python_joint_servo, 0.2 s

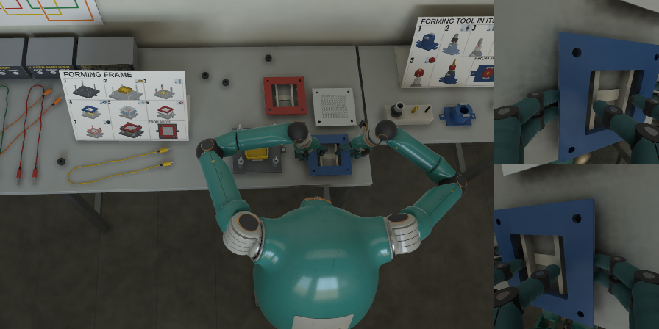R joints 53 61 -30 121 -95 87 -31, 408 -160 28, 0 38 -93, 2 -93 -38, 40, tips 0 -29 146, 12 28 147, -12 28 147. L joints 82 39 -60 112 -103 78 -4, 405 -41 27, 0 -38 -93, 2 -93 38, 40, tips 0 29 145, 12 -28 147, -12 -28 146. Torso joints 442. Base. Camera -236 294 1784, 33 -5 -94, -2 -100 4
right.servo_j([0.927, 1.066, -0.516, 2.110, -1.654, 1.521, -0.544])
right.gripper.move(0.040)
right.move_thumb(0.000, -0.029, 0.146)
right.move_index(0.012, 0.028, 0.147)
right.move_middle(-0.012, 0.028, 0.147)
left.servo_j([1.429, 0.681, -1.046, 1.950, -1.799, 1.357, -0.061])
left.gripper.move(0.040)
left.move_thumb(0.000, 0.029, 0.145)
left.move_index(0.012, -0.028, 0.147)
left.move_middle(-0.012, -0.028, 0.146)
torso.move(0.442)
base.move(0.000, 0.000, 0.000)

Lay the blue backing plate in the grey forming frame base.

right.servo_j([0.940, 1.056, -0.526, 2.106, -1.658, 1.530, -0.533])
left.servo_j([1.433, 0.673, -1.048, 1.942, -1.802, 1.357, -0.059])
left.move_index(0.012, -0.028, 0.146)
